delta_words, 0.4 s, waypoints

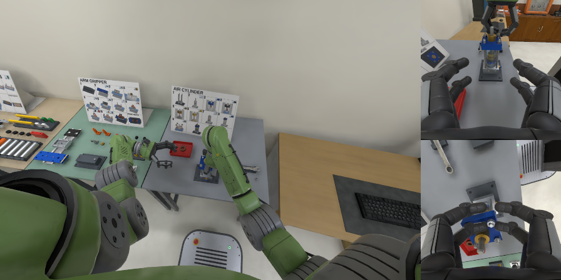R 18 685 325, 0 100 0, -39 0 -92, 10, tips 18 -13 131, 18 13 131, -18 13 131, -18 -14 131. L -192 675 387, 96 26 -14, -14 0 -99, 72, tips 18 44 147, 18 -44 147, -18 -43 147, -18 44 146. Base. Camera 835, 0 81 59, 100 0 0

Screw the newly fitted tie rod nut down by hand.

R right 0 tipaway 0 close 10t500506500i500492500m500499499r500502500 L right 0 close 1t500500500i500500500m500500500r500500501 B500500500
